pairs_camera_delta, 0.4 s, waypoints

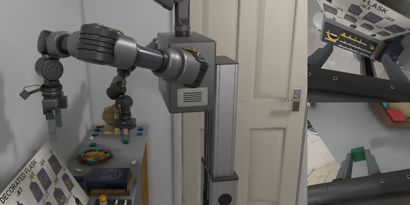R -151 202 1897, 2 96 29, -97 -4 22, 28. L -325 91 1165, 3 96 29, -10 -29 95, 110. Base. Camera 814, -3 -96 -29

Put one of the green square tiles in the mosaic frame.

R: position x=-105 y=+7 z=-24 rotation rx=-0.3 ry=-23.3 rz=-7.4 grip=-5 | L: position x=-1 y=-1 z=+0 rotation rx=+0.1 ry=+0.0 rz=+0.0 | base forward=+0 left=+0 turn_left=+0.0
